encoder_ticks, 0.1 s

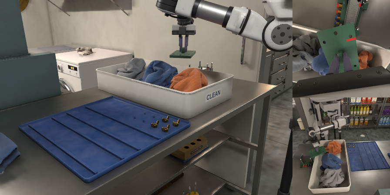R joints -10 108 90 97 73 88 -2, 639 -335 207, 1 0 -100, -100 -9 -1, 14. Torso joints 662. Base. Camera 288 906 403, 39 -86 -33, -91 -40 -3
1938,3274,3070,3150,2877,3051,2025,14,662,0,0,2048

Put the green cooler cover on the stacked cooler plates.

2026,3257,3085,3119,2894,3046,2073,0,662,0,0,2048
